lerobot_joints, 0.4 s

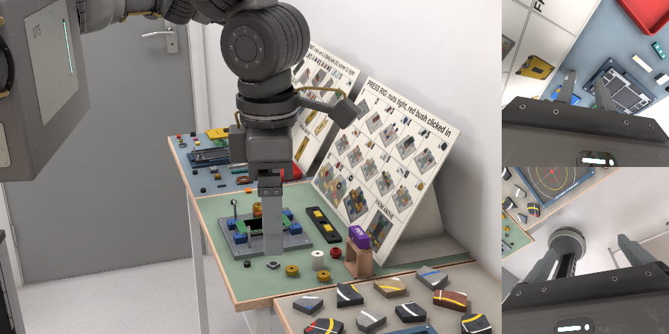R joints -38 141 31 110 -58 28 148, 487 -385 342, 0 0 -100, 0 -100 0, 110. L joints 85 62 -121 51 -59 20 -145, 460 692 72, 0 -1 -100, -77 -64 0, 34. Torso joints 825. Base. Camera 495 -1078 699, -4 92 -39, 100 2 -5
{"right_j1.pos": -38.4, "right_j2.pos": 140.7, "right_j3.pos": 30.9, "right_j4.pos": 109.8, "right_j5.pos": -57.9, "right_j6.pos": 28.4, "right_j7.pos": 148.3, "right_grip.pos": 100, "left_j1.pos": 84.7, "left_j2.pos": 61.9, "left_j3.pos": -121.5, "left_j4.pos": 51.1, "left_j5.pos": -58.9, "left_j6.pos": 20.0, "left_j7.pos": -145.1, "left_grip.pos": 31, "t1.pos": 825.5, "forward.pos": 0.0, "left.pos": 0.0, "turn_left.pos": 0.0}

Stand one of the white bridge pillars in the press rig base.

{"right_j1.pos": -38.1, "right_j2.pos": 140.7, "right_j3.pos": 30.9, "right_j4.pos": 109.9, "right_j5.pos": -58.0, "right_j6.pos": 28.5, "right_j7.pos": 148.3, "right_grip.pos": 100, "left_j1.pos": 80.1, "left_j2.pos": 56.2, "left_j3.pos": -127.4, "left_j4.pos": 35.1, "left_j5.pos": -54.8, "left_j6.pos": 31.6, "left_j7.pos": -143.0, "left_grip.pos": 31, "t1.pos": 824.4, "forward.pos": 0.0, "left.pos": 0.0, "turn_left.pos": 0.0}
